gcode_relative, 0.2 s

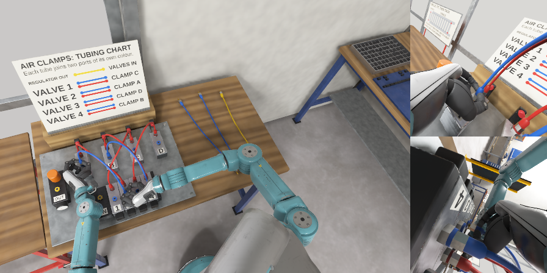R 557 135 85, 78 49 -39, -52 86 4, 1, tips 18 35 105, 19 57 108, 7 45 63. L 762 205 79, 70 -65 -28, -69 -72 -6, 1, tips 19 -36 106, 19 -58 108, 6 -45 62. Base. Camera 175 184 1125, 34 -38 -86, -59 -80 12

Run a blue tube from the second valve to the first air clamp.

T1 G91 G1 X0.5 Y-1.1 Z-3.4 A0.0 B0.0 C0.0 S0.0
T2 G91 G1 X-0.2 Y0.0 Z-3.9 A0.0 B0.0 C0.0 S0.0
